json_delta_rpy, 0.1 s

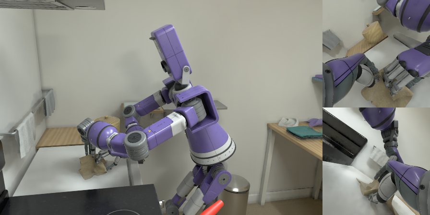R 486 62 37, 74 10 -67, 66 9 74, 48, tips 15 15 124, 21 78 126, 4 78 125, -13 79 122. L 538 28 79, -1 1 -100, -10 100 1, 0, tips 17 -47 121, 21 -58 125, 4 -56 124, -13 -53 122. Base. Camera 380 1310 724, -15 -95 -29, -99 15 2

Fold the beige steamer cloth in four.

{"right": {"position": {"x": 1.3, "y": -0.2, "z": -0.9}, "grip": 0.36, "thumb": {"thumb_x": 0.1, "thumb_y": 6.6, "thumb_z": -1.0}, "index": {"index_x": -1.0, "index_y": -5.0, "index_z": -1.0}, "middle": {"middle_x": 0.0, "middle_y": -2.0, "middle_z": -1.0}, "ring": {"ring_x": 0.0, "ring_y": -0.9, "ring_z": 0.0}}}
